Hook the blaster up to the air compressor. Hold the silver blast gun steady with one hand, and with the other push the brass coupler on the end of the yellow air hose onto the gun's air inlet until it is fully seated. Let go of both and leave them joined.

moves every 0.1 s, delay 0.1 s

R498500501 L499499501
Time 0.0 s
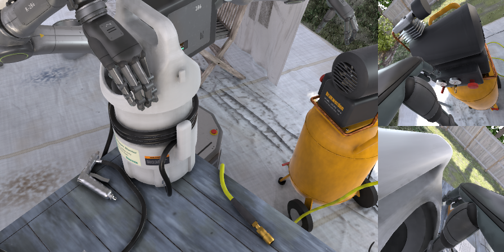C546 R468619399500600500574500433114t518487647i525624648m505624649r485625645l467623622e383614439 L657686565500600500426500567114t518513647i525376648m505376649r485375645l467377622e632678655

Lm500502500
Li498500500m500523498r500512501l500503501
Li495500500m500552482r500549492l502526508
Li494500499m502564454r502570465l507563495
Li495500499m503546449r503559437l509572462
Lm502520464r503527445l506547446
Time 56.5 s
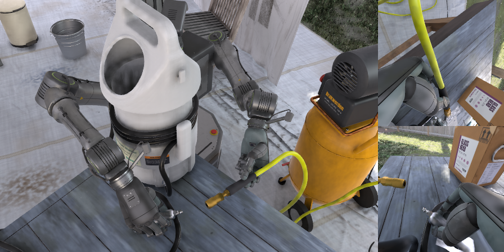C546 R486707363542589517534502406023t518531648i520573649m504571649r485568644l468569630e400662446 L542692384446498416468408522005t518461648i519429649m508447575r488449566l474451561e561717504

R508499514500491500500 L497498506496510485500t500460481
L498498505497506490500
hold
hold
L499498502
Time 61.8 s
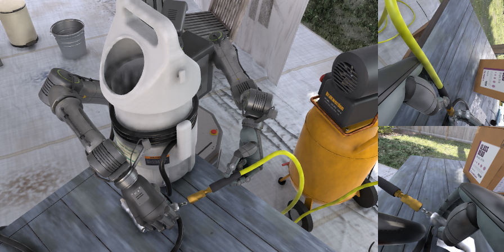C546 R489707367538590522551500414023t517531648i523573649m505571649r485568644l468569630e403660446 L532695387428515432449422537005t518460648i519429649m508447575r488449566l474451561e559716504

hold
hold
hold
hold
Lt499461481i508543476
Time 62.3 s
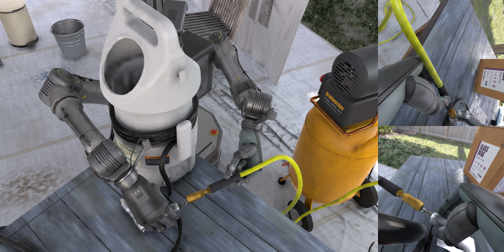C546 R489707367538590522551500414023t517531648i523573649m505571649r485569645l468569630e403660446 L531695386428515432449423538005t521460648i519429649m508447575r488449566l474451561e558716504

hold
hold
hold
Lt498462482
hold
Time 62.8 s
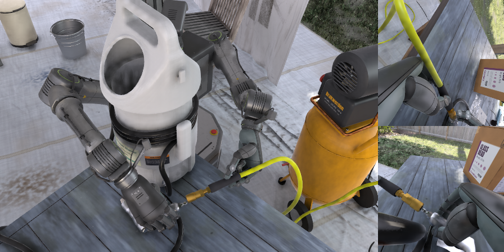C546 R489707367538590522551500414023t517531648i523573649m505571649r485569645l468569630e403660446 L531695386428515432449423537004t522460648i518428649m508447575r488449566l474451561e558716504

hold
hold
Lt497462482
hold
hold
hold
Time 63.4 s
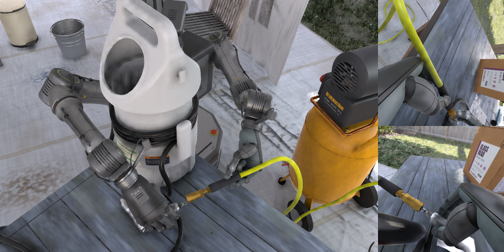C546 R489707367538590522551500414023t517531648i523573649m505571649r485569645l468569630e403660446 L531695386428515432449423537004t522460648i518428649m508447575r488449566l474451561e558716504

hold
Lt496462482
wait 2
Ri501473488m500490496r500498500
hold
Ri497475489
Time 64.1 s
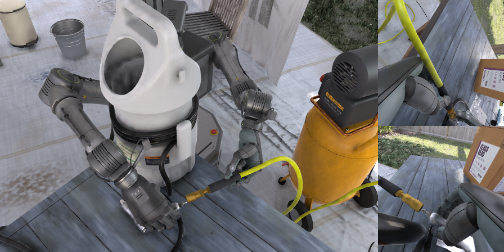C546 R489707367538590522551500414023t519530648i531571649m505570649r485569645l468569630e403660446 L532695386428515432449423537004t521460648i518428649m508447575r488449566l474451561e558716504

Ri490483493m500491496r501495498
Ri491482492r501493498 Lt495462482i509544475
Rt506542483i496476490r501495498
Ri496474489
hold
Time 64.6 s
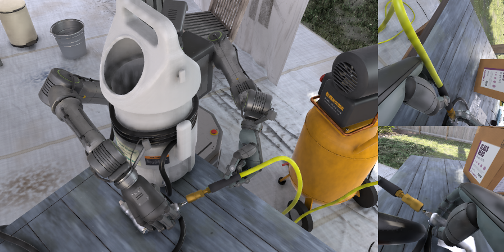C546 R489707367538590522551500414023t516531648i525573649m504571649r485569645l468569630e403660446 L531695386428515432449423537004t520460648i518428649m508447575r488449566l474451561e558716504

Ri500472488
hold
hold
Ri497474489r500497499
hold
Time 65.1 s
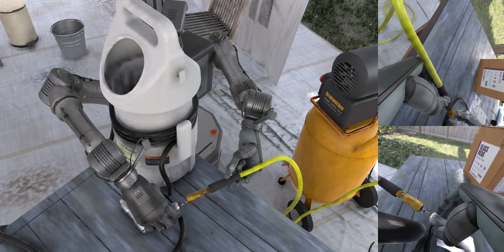C546 R489707367538590522551500414023t518531648i528572649m504570649r485568645l468569630e403660446 L531695386428515432449423537004t520460648i518428649m508447575r488449566l474451561e558716504

hold
R499496503 Lt495462483
R499495503500499498500
R498494503
R498495503499500497500
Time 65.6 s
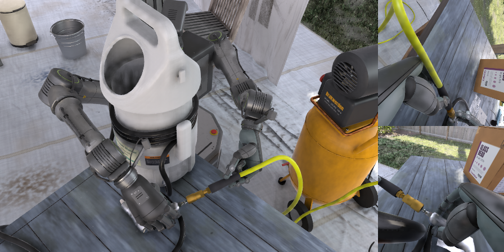C546 R489707367539589522551499414023t518531648i526573649m504571649r485568645l468569630e403660446 L532695386428515432449422537005t518460648i518428649m508447575r488449566l474451561e558716504

R499495503
R501496504
R503496504500499500500
R504496504
R504496504
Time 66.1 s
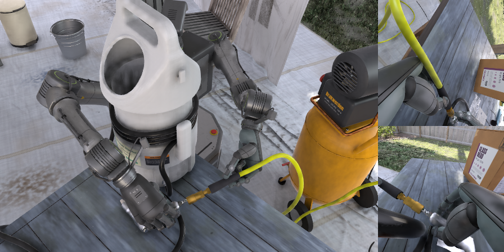C546 R489706368540589522551498414023t517531648i526573649m504571649r485568645l468569630e401662446 L532695386428515432449423537005t517460648i519428649m508447575r488449566l474451561e558716504

R503496503500500500500 L499499502
hold
R501497503
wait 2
L499498502
L500497503t500462482
L499495503
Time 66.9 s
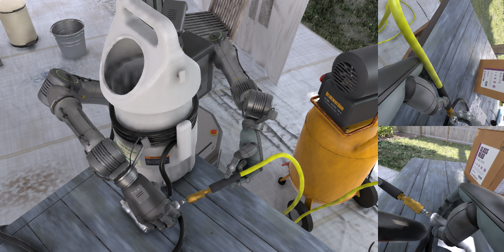C546 R490706368540589522551498414023t517531648i526573649m504571649r484569645l468569630e402661446 L532695386428515432449422537005t516460648i519428649m508447575r488449566l474451561e559716504

L499494503
L498494503
L498494502
L498496502
Rt506542483i498473488r501495499 L498497501
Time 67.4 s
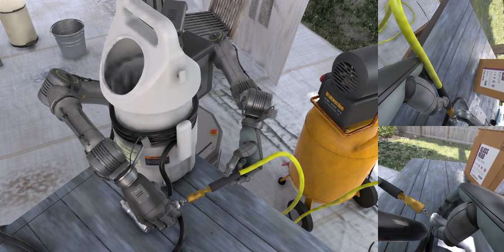C546 R490706368540589522552498414023t517531648i526573649m504571649r484569645l468569630e402661446 L532694387428515432449423537005t517460648i519428649m508447575r488449566l474451561e558715504

L497499501
L496500500
L495500500
L495500500
L496500501
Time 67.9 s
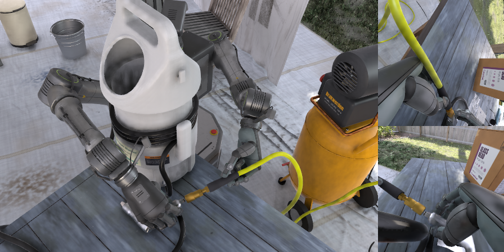C546 R490705368540589522551498414023t519530648i532571649m504571649r485569646l468569630e403660446 L530694386428515433449422538005t516460648i519428649m508447575r488449566l474451561e558714504

hold
hold
Lt502462482
Rt505543483i492473488m501491497r501493497
hold
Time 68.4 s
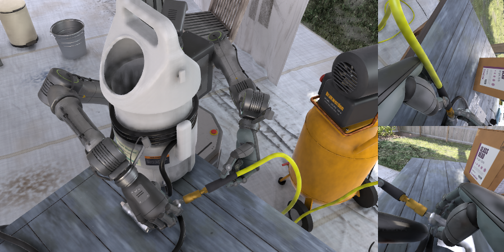C546 R490705368540589522551498414023t519530648i532571649m504571649r485569646l468569630e403660446 L529694386428515433449422538005t516460648i519428649m508447575r488449566l474451561e557715504

hold
hold
Ri501474489m501491496
hold
hold
L498498501
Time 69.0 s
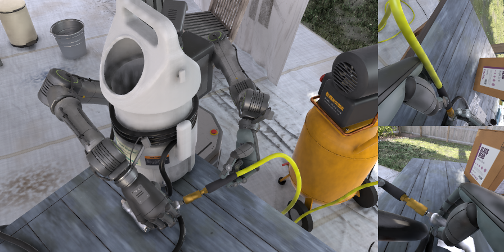C546 R490706368540589522552498414023t517531648i520572649m505571649r485568645l468569630e402661446 L529695386428515432449422537004t517460648i519428649m508447575r488449566l474451561e557715504

L495498500
L493499499
L490500499
L490500499
L491499499
